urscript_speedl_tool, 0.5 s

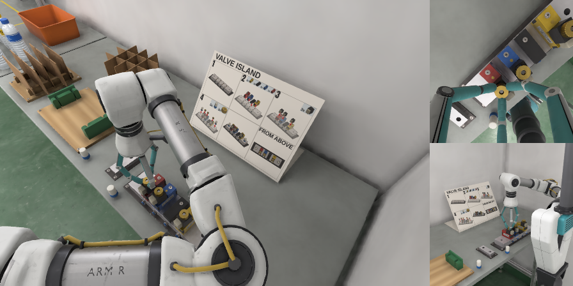R -179 586 374, 0 100 -2, -42 -2 -91, 19, tips 0 -16 199, 15 7 199, -13 9 199. Base. Camera 696, 2 75 66, 100 -2 0

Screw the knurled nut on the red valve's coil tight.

speedl(in_tool([-0.001, -0.001, 0.000, 0.00, 0.00, 0.09]), a=5)
rq_move(249)
set_thumb([0.000, 0.000, 0.000])
set_index([-0.003, 0.003, 0.000])
set_middle([-0.002, -0.002, -0.001])
set_base([0.000, 0.000, 0.000])
